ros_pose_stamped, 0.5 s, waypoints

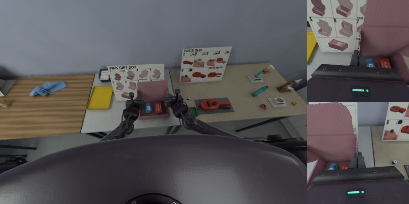R 497 -147 182, 83 9 -55, 11 -99 0, 2. L 493 78 163, 79 -8 -60, -10 -100 0, 2. Base. Camera 118 -6 797, 47 -4 -88, -8 -100 0
right_pose: {position: {x: 0.4966, y: -0.1470, z: 0.1816}, orientation: {x: -0.879, y: -0.050, z: -0.474, w: 0.026}}
right_gripper: {position: 0.0022}
left_pose: {position: {x: 0.4933, y: 0.0780, z: 0.1627}, orientation: {x: 0.894, y: -0.045, z: 0.445, w: 0.021}}
left_gripper: {position: 0.0021}
base: {forward: 0.0000, left: 0.0000, turn_left: 0.000}

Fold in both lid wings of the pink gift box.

right_pose: {position: {x: 0.4685, y: -0.1382, z: 0.1629}, orientation: {x: -0.805, y: 0.011, z: -0.594, w: -0.001}}
right_gripper: {position: 0.0000}
left_pose: {position: {x: 0.4712, y: 0.0692, z: 0.1422}, orientation: {x: 0.825, y: 0.018, z: 0.565, w: -0.008}}
left_gripper: {position: 0.0000}
base: {forward: 0.0001, left: 0.0001, turn_left: 0.000}
